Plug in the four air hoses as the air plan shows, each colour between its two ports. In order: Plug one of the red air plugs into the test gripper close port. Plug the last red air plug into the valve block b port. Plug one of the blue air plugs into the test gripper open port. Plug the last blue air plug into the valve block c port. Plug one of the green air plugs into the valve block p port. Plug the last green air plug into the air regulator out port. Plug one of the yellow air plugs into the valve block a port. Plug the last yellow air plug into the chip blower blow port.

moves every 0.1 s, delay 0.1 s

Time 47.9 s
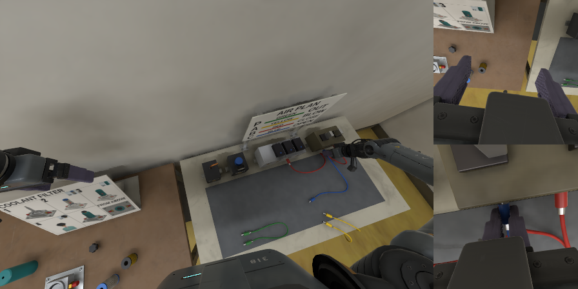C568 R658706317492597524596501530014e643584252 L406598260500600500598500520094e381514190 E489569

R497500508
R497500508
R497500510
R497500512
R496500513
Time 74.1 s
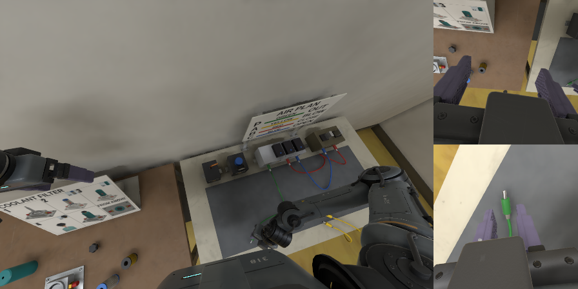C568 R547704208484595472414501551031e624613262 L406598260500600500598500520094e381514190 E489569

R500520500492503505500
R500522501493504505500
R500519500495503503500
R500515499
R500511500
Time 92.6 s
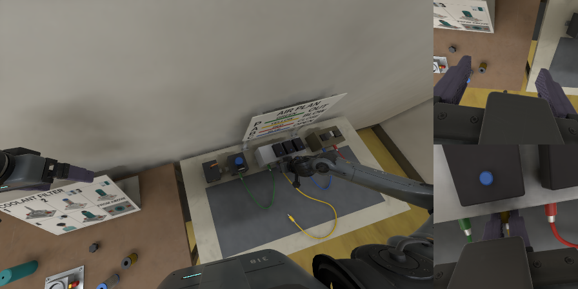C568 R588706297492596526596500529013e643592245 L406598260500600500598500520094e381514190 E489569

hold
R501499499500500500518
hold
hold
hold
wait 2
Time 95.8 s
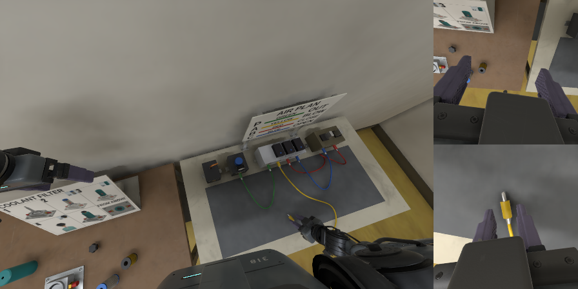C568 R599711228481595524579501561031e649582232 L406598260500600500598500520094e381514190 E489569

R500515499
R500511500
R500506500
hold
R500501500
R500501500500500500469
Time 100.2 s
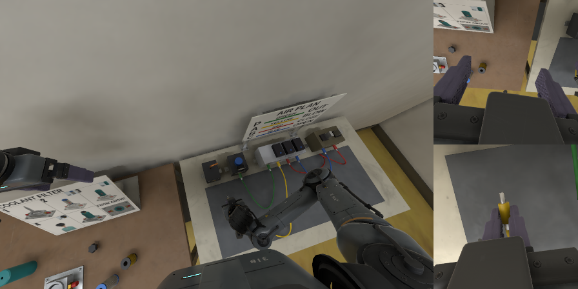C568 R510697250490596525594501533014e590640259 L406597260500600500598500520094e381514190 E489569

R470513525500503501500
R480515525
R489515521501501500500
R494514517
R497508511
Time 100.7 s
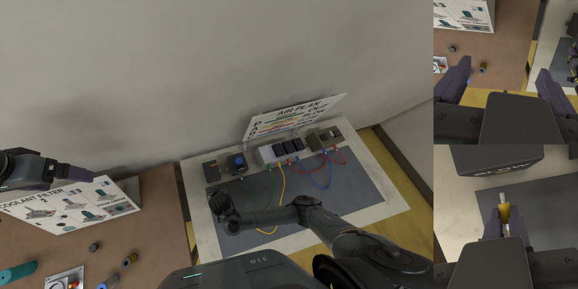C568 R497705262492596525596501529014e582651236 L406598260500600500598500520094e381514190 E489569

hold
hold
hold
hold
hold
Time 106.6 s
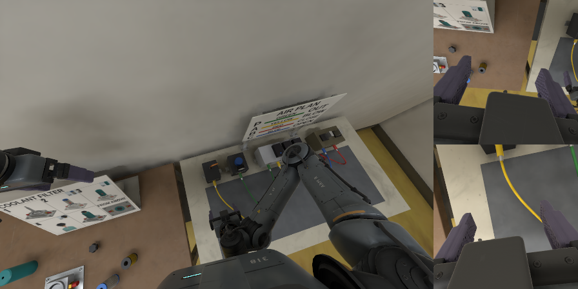C568 R506678240487591540596501530093e572624283 L406598260500600500598500520094e381514190 E489569

hold
hold
hold
hold
hold
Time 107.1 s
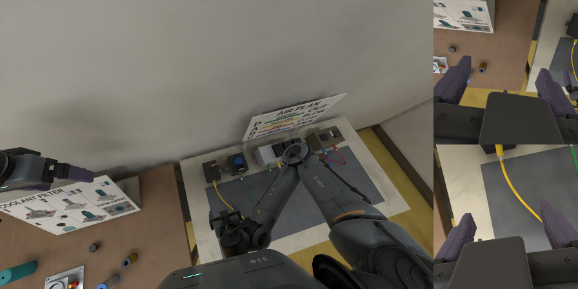C568 R506678240487591540596501530093e572624283 L406598260500600500598500520094e381514190 E489569

done
